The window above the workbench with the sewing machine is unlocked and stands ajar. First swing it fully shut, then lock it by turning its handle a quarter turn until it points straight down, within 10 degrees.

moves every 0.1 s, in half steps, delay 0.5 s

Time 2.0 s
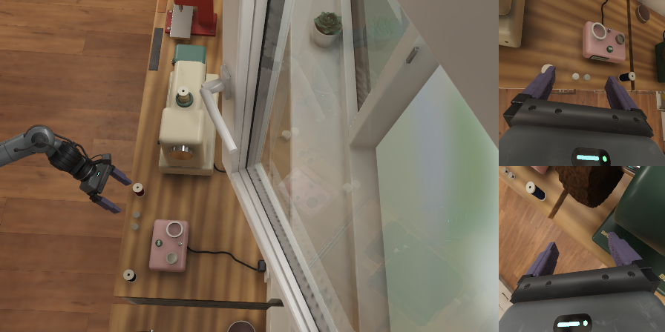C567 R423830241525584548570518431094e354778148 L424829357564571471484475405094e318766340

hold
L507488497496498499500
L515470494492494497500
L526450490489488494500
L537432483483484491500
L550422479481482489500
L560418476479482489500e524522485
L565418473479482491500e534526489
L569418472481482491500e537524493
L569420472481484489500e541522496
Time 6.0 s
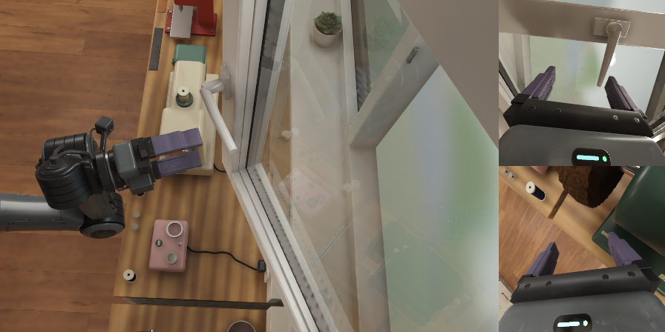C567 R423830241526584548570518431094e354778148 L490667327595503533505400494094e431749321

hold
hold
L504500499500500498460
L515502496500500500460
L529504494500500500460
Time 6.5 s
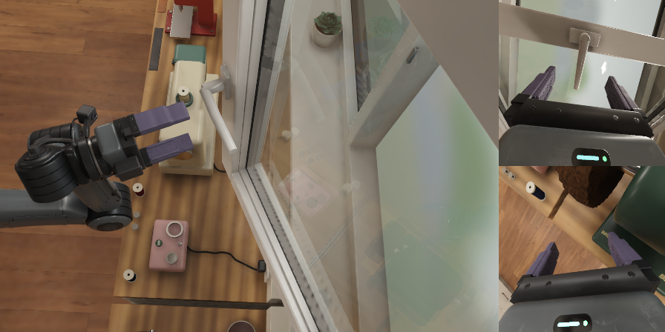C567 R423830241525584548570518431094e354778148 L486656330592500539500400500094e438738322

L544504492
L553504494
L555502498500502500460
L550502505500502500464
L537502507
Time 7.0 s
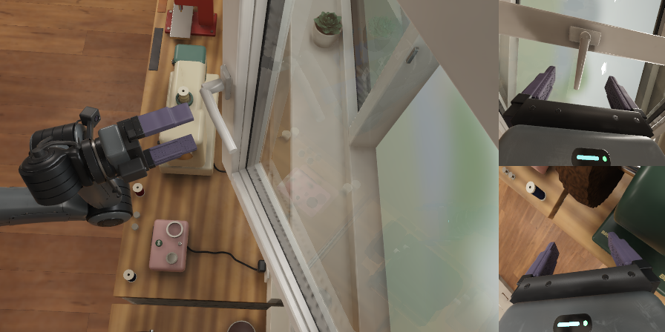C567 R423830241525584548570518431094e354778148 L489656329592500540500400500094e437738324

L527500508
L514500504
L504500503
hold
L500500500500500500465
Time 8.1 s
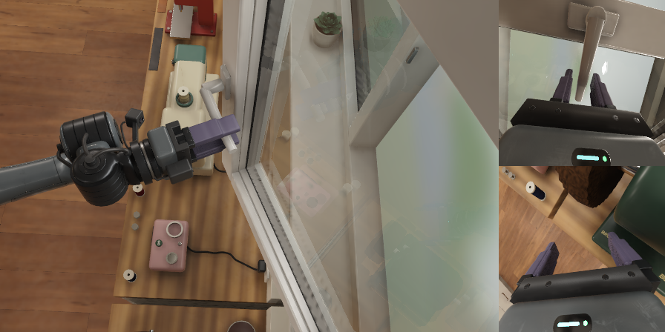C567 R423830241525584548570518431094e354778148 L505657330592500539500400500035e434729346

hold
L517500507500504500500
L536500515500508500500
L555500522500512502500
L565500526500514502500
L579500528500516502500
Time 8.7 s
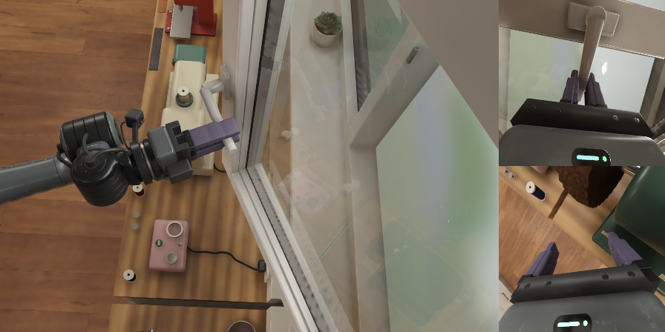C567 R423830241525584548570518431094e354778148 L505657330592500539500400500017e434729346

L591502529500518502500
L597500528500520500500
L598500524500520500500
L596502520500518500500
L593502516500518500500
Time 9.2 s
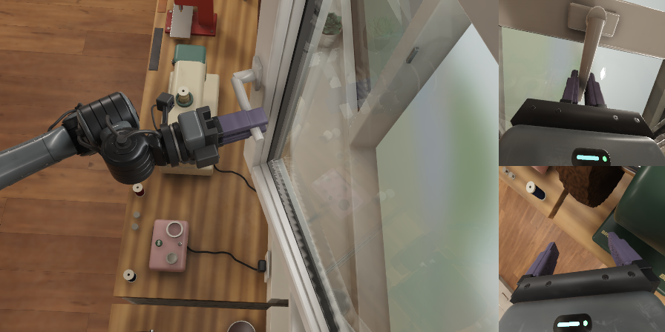C567 R423830241525584548570518431094e354778148 L519657335595500530500400500017e427720359

L581502510500516502500
L568502506500512502500
L552502504500510500500
L542502502500506500500
L530502502500504500500
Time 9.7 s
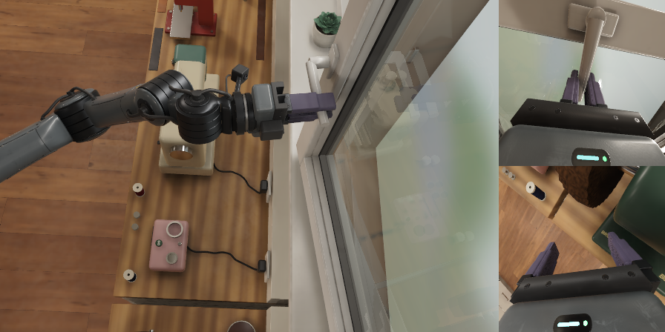C567 R423830241526584548570518431094e354778148 L547657342599500511500400500017e426711363

L522502501500502500500
L516502500500502500500
L512502502
L510502501500500500500
L510502501500500502500
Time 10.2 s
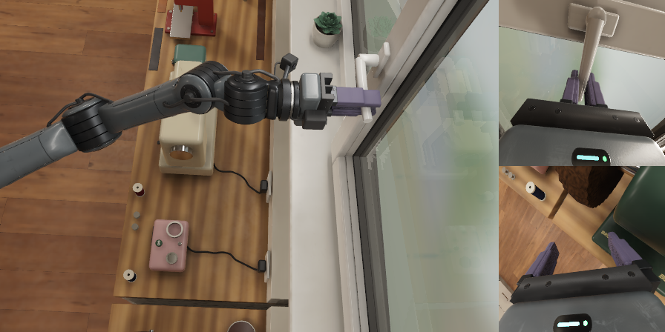C567 R423830241526584548570518431094e354778148 L565657344600500499500400500017e434703354

hold
hold
L504502501
L506502501
L510502501
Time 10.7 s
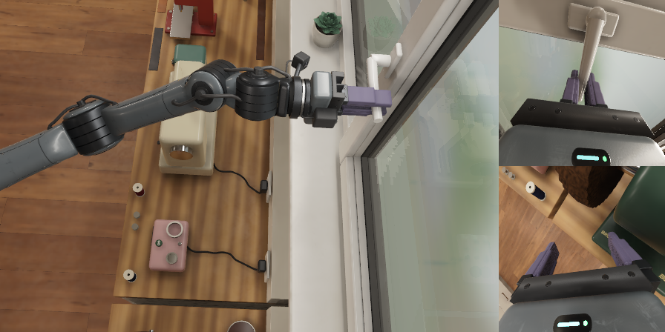C567 R423830241525584548570518431094e354778148 L569657344600500497500400500017e436700351

L514502502
L500500500500500500500
hold
hold
hold
hold
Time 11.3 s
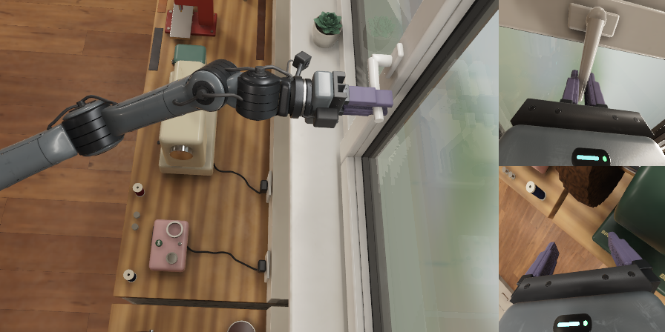C567 R423830241525584548570518431094e354778148 L569657344600500496500400500017e436699350

hold
L504518501506498501500
L506534503514498500500
L505552507528500502500
L504568511542500504500
L506570515544500504500
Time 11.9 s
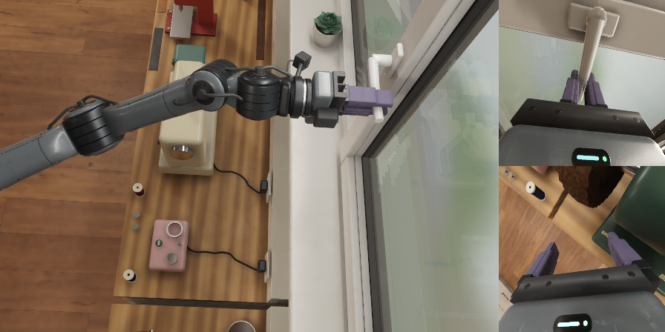C567 R423830241525584548570518431094e354778148 L569657344600500496500400500017e436700351

L505568521544498506500
L506566525543498508500
L506564529541498508500
L505560533541496508500
L504560539541496508500
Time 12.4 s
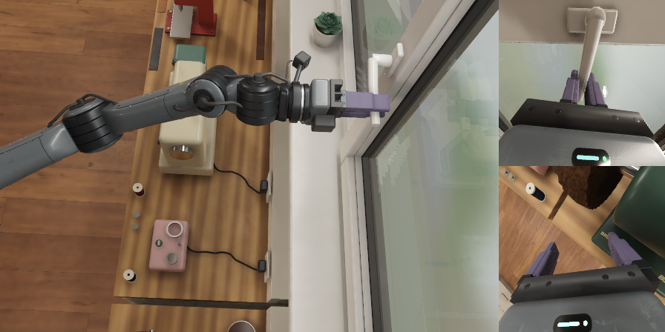C567 R423830241526584548570518431094e354778148 L569661344600496497496402480017e434702353

L506556543541496508500
L506554545542494506500
L505550549542494506500
L504546553542494506500
L506542555540492506500
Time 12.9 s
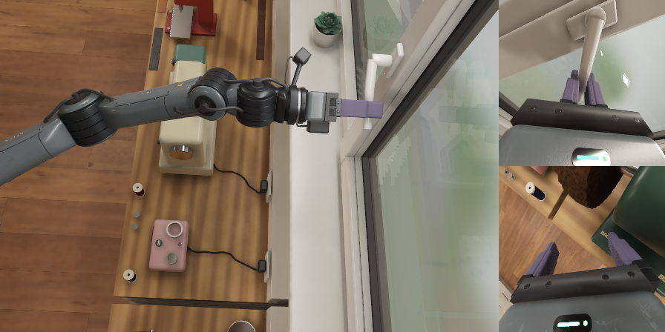C567 R423830241526584548570518431094e354778148 L569668347600496495494416446017e431703358

L506538557540492506500
L505534561542492506500
L505530563542492504500
L505524565540492504500
L505520565538492503500
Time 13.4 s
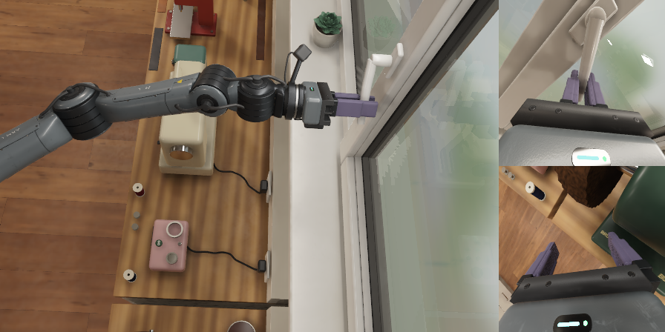C567 R423830241526584548570518431094e354778148 L569674352600497494493442419017e429702361

L505516563534490503500
L504512559528490502500
L504510555522490503500
L504508553518490503500
L505508549514492502500
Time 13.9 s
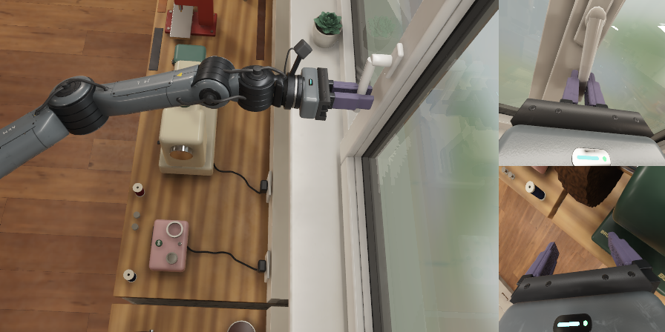C567 R423830241525584548570518431094e354778148 L569677359600498493493475403017e427700363

L503506547510492501500
hold
hold
hold
L501506522496490501524
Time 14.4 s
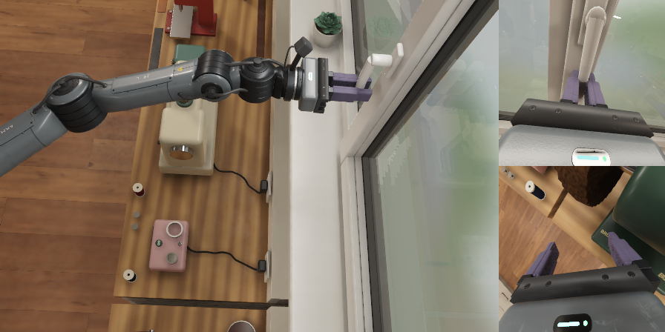C567 R423830241525584548570518431094e354778148 L570678364600499493493496400017e427697364

L499506506492490503529
L500506502
hold
L499506504494498501500
hold
hold
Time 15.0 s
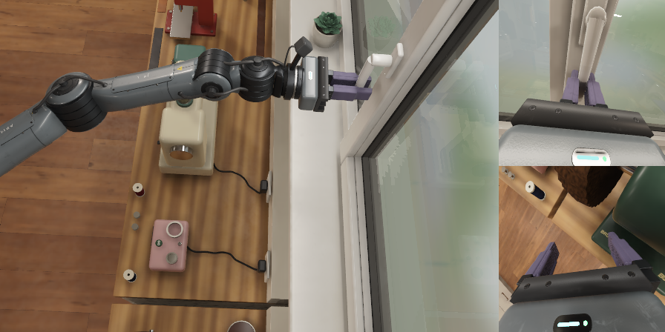C567 R423830241525584548570518431094e354778148 L570678364600499495495498400017e426697364

L496500501500500502540
L480500501500500502540
L462500500500500500534
L441502500
L423500501
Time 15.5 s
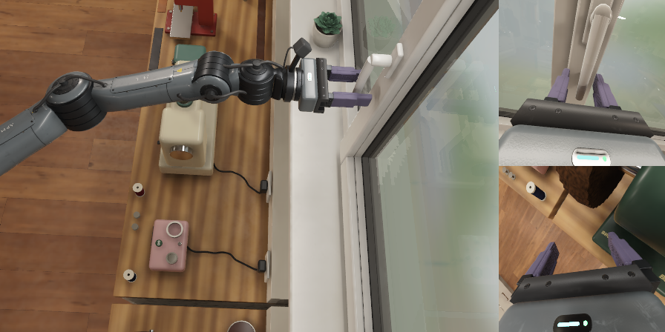C567 R423830241525584548570518431094e354778148 L569679365600499497497495400046e426698364

L411500503
L405500502
L413498501
L425500499
L443500500
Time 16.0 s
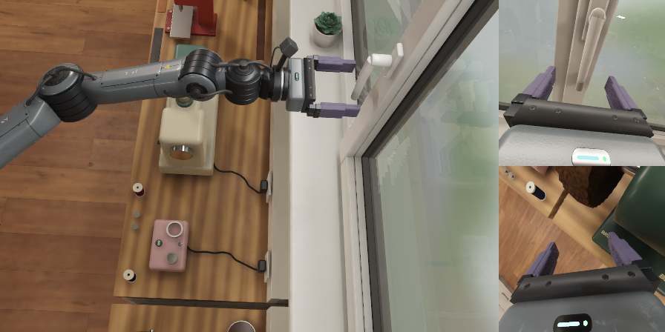C567 R423830241525584548570518431094e354778148 L561679365600500497497494400094e419700372

L464500501
L482500499
hold
hold
hold
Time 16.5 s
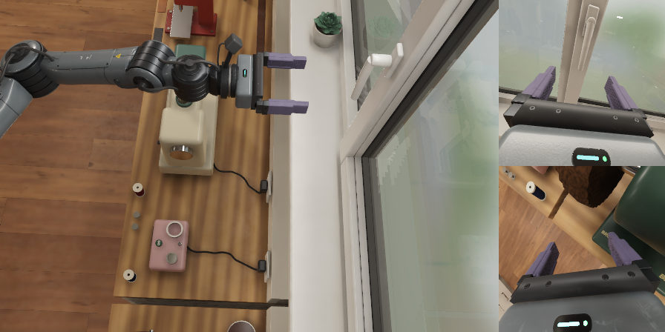C567 R423830241525584548570518431094e354778148 L537679365600500497497494400094e397702386

hold
hold
hold
hold
hold
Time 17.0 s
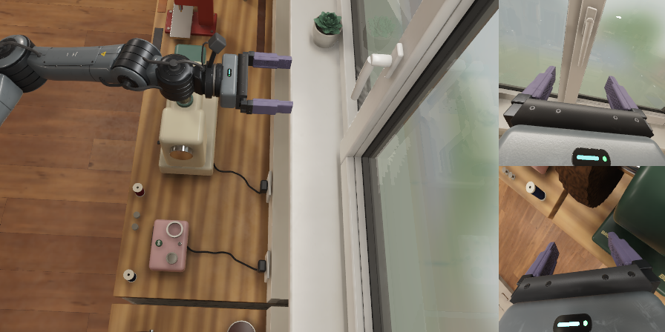C567 R423830241525584548570518431094e354778148 L532679366600500497497494400094e392702388

hold
hold
hold
hold
hold
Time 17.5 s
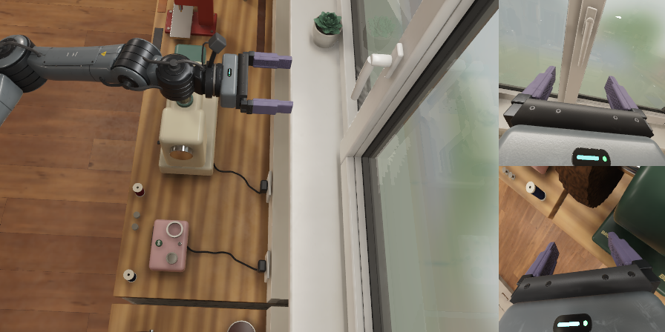C567 R423830241525584548570518431094e354778148 L532679366600500497497494400094e392702388

done
